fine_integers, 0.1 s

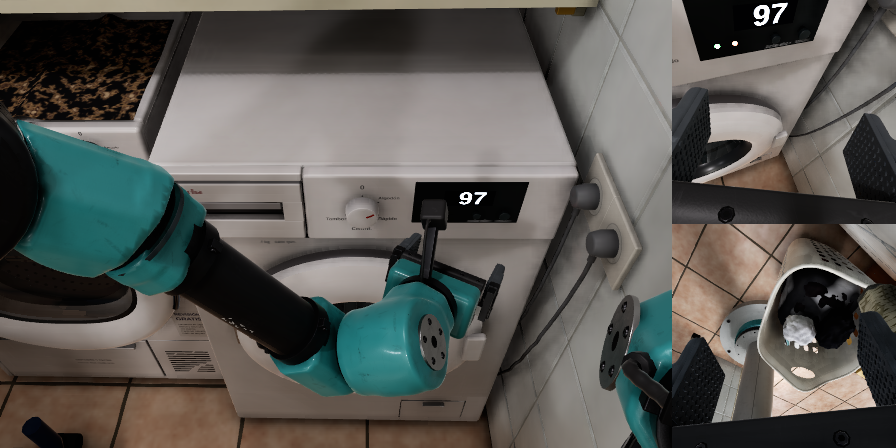R 692 -269 931, 0 0 -100, 0 -100 0, 94. L 841 24 834, 88 23 -40, 25 -97 0, 94. Camera 453 -167 1380, 47 47 -75, 68 -73 -3
69211,-26866,93146,-31415,0,-1,9400,84086,2443,83370,-25011,-3226,-16285,9397

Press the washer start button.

done
